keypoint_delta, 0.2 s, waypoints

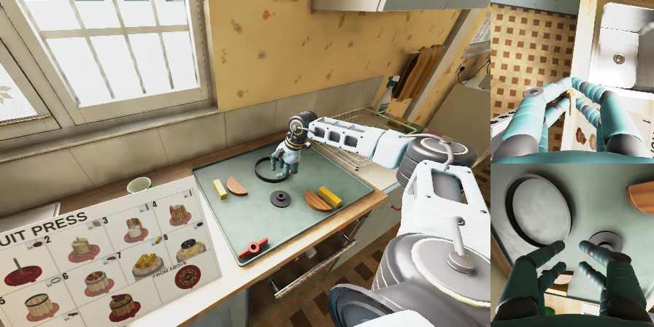R 135 496 555, -17 97 15, 44 21 -87, 19, tips 19 -18 131, 19 18 131, -19 18 131, -19 -18 131. L -436 288 -33, -38 89 -25, -59 -2 81, 0, tips 19 4 129, 19 -5 130, -19 -10 131, -19 10 131. Base. Head -34 40. Camera 1507, 0 64 77, 100 0 0

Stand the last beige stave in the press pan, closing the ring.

R514519527513497520517502512t500500500i500500500m500500500r500500500 L497502495489494500488494499t500480487i500531477m500535476r500465475 B500500500
